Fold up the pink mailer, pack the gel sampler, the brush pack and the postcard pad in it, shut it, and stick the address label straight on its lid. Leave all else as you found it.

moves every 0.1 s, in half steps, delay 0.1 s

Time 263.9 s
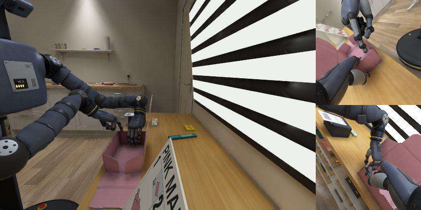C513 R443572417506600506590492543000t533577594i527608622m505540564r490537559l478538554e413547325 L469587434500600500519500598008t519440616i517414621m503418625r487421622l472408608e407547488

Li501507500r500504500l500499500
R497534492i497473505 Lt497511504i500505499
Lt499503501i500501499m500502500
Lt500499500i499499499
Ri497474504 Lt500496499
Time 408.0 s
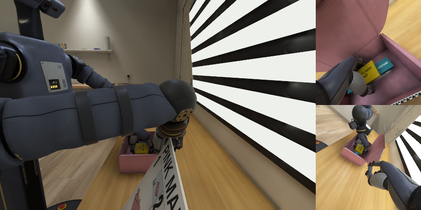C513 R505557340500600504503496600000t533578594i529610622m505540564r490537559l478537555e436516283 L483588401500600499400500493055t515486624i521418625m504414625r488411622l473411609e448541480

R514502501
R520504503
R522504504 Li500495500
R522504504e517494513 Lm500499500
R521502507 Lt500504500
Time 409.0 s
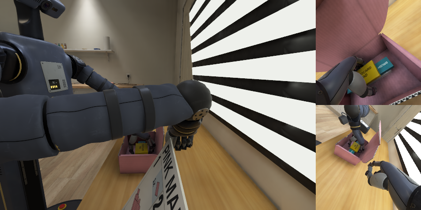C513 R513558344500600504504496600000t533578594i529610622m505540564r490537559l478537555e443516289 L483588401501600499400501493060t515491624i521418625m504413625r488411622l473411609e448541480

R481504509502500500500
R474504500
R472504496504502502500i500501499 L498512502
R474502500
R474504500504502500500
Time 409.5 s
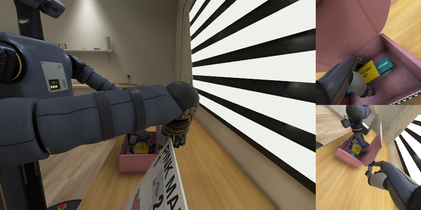C513 R507558346500600505505495600000t533578594i528610621m505540564r490537559l478537555e438517285 L483588401501600499400501493060t515491624i521418625m504413625r488411622l473411609e448542480

R474504502504500500500i501500500
R476504504504500500500
R478506506504500500500i502501500 L500512504
R480506507504502500500
R482506507504500502500i503501499
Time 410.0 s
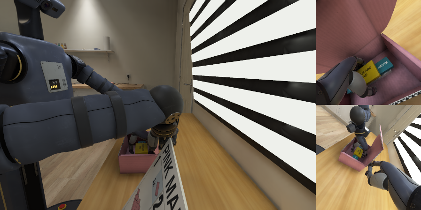C513 R501559347501600509506491599000t533578594i527609622m505540564r490537559l478537555e434518282 L483588401501600499400501493060t515491624i521417625m504413625r488411622l473411609e448542480

R485506509504500502500
R489504509i503501499
Ri503502499
Ri503501500
R500502500
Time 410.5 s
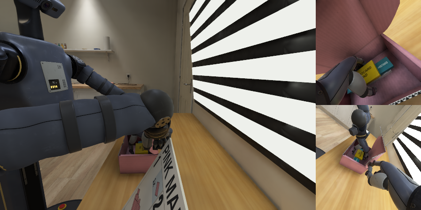C513 R497560349500599511507489599000t533578594i528609621m505540564r490537559l478537555e431519280 L483588401501600499400501493060t515491624i521417625m504413625r488411622l473411609e448542480

Ri503501500
Ri503501499
hold
R496502504i502502499
R490502507502500498500i502501500
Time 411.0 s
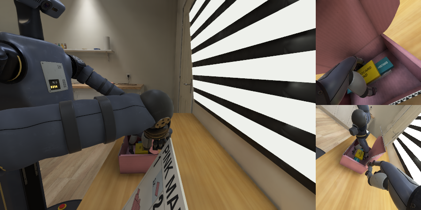C513 R497560349500599511507489599000t533578594i529609621m505540564r490537559l478537555e431519280 L483588401501600499400501493060t515491624i521417625m504413625r488411622l473411609e448542480

R487504509504500498500
R485504513504500500500i501501500
R485506517504500500500
R487506521504502500500i501502499
R490506523506502500500
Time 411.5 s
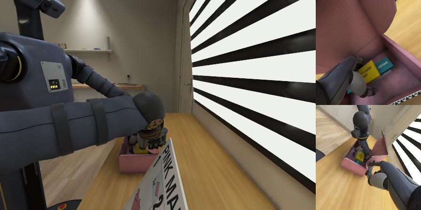C513 R493561352502599514508485599000t533578594i529609622m505540564r490537559l478537555e428520278 L483588401501600499400501493061t515491624i521417625m504413625r488411622l473411609e448542480

R490506523e498500500
R492506523504500500500i501503499
R496504522506502500500
R498506522
R501504520504502500500 L500514502
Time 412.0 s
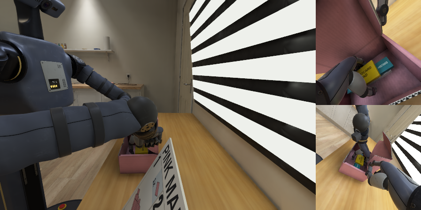C513 R491562358502598519509481598000t533578594i529610621m505540564r490537559l478537555e427520279 L483588401501600499400501493061t515491624i521417625m504413625r488411622l473411609e448541480

R503502514
Ri500503499 L500512504
hold
hold
Ri500502499
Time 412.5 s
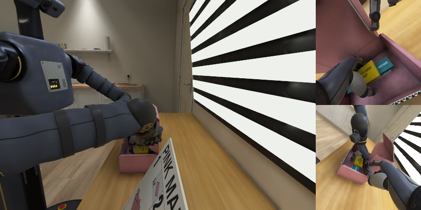C513 R491562361503598521510479597000t533578594i529611621m505540564r490537559l478537555e428521279 L483588401501600499400501493061t515491624i521417625m504413625r488411622l473411609e448541480

R502500496
R503498482498500502500
R508494469496500502500i500501499
R513492463494500502500
R513494459492500501500i500501500
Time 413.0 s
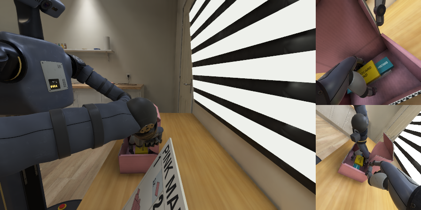C513 R491562357502598519510481598000t533578594i529611621m505540564r490537559l478537555e427520278 L483588401501600499400501493061t515491624i521417625m504413625r488411622l473411609e448541480

R505496456492504501500i500501500
R491498463492508501500
R476500480494512502500i500499501
R470502496494516502500i500499501
R464502503494514500500
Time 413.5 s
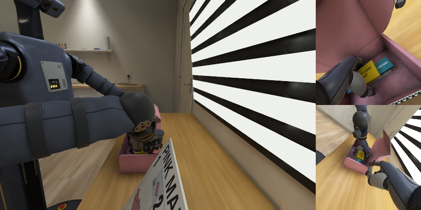C513 R489560347502599513518487598000t533578594i529611621m505540564r490537559l478537555e421516273 L483588401501600499400501493061t515491624i521417625m504413625r488411622l473411609e448541480

R470502504496510500500i500499500
R484502501
hold
hold
hold
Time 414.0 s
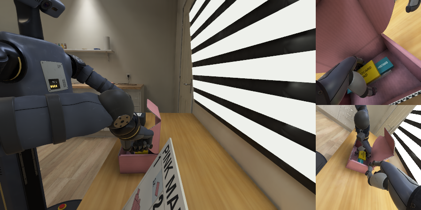C513 R484561348502599510523490597000t533578594i529610621m505540564r490537559l478537555e417514271 L483588401501600499400501493061t515491624i521417625m504413625r488411622l473411609e448541480

R502500502
L498506502
L498486502
L498462500502500502500i500496500
L496444498t500502501i500498500
L492440503502500500500
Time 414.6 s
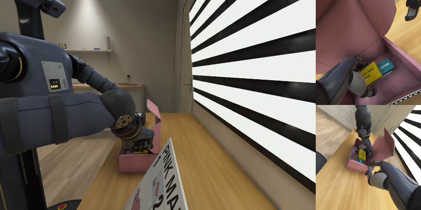C513 R484561348502599510523490597000t533578594i529610621m505540564r490537559l478537555e418515271 L482582401500600500400500493065t515493624i521413625m504412625r488411622l473411609e449540480

L489436509502500496500t500501500e516474505
L483436517501500492500
L476450528502502494500
R500500500 L473464540500502496500
L470476560500504496500
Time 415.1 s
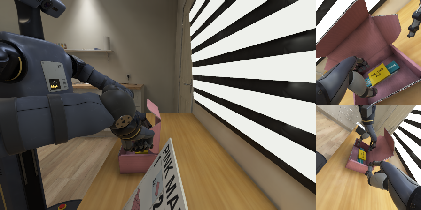C513 R484561348502599510523490597000t533578594i529610621m505540564r490537559l478537555e418515271 L478567406504600501400504494067t515494624i521412625m504412625r488411622l473411609e452535483

L469484576500506498500
L474488584500510500500e459472595
Re500492498 L480492588500516502500
L485494593500518502500
R498500500498504500500 L487494593500518502500
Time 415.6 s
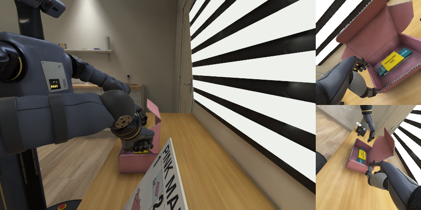C513 R484561348502599510523490597000t533578594i529610621m505540564r490537559l478537555e418514271 L472563427506600500400506504067t515495624i521412625m504412625r488411622l473411609e442529505

R488500503498510502500 L490494587500520502500
R482498505496514500500 L493492575500524502500
R479498510496516500500 L498492560500528502500
R479498512496518502500 L502494550500532502500
R479498514494520502500 L505494546500534502500
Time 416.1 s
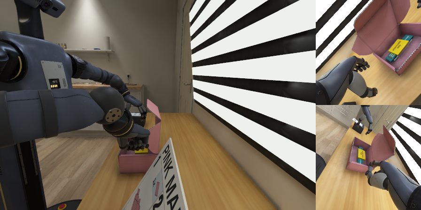C513 R480560349502600507536493593000t533578594i529610621m505540564r490537559l478537555e415512269 L470561449504600499404504529067t515495624i521412625m504412625r488411622l473411609e415511532

R477500518494522502500 L507492542500534502500
R475500520494522502500 L511492537500534500500
R476500524492522505500 L510492533500534500500
R478500528492524505500 L512494531500534502500
R480502533492526505500 L514494527500534502500
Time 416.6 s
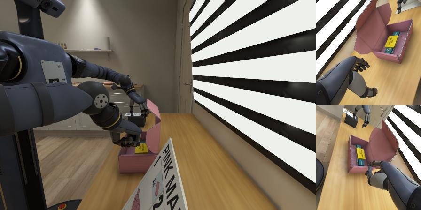C513 R474560354500600501553500585000t533578594i529610621m505540564r490537559l478537555e415511269 L472559458503600499417503555067t515495624i521412625m504412625r488411622l473411609e405503536

R483502537492526507500 L516494521500534500500
R485502541492526507500 L515496517500532500500
R487504545494526506500 L517496515500532500500
R489506549494524506500 L519498511498532500500
R492508551492524507500 L523498510500532502500
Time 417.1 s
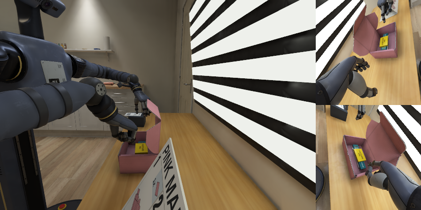C513 R470561365494600495571508570000t533578594i529610621m505540564r490537559l478537555e423517275 L477558463502600498437503578067t515495624i521412625m504412625r488411622l473411609e404501537

R494512555492524507500 L527498510500530502500
R498512556494522504500e558530560 L533498508500528500500
R502516558496518504500 L535498508500528500500
R508520558496514504500 L535498508500526500500e539508485
R512524555498512504500 L534498506500526500500
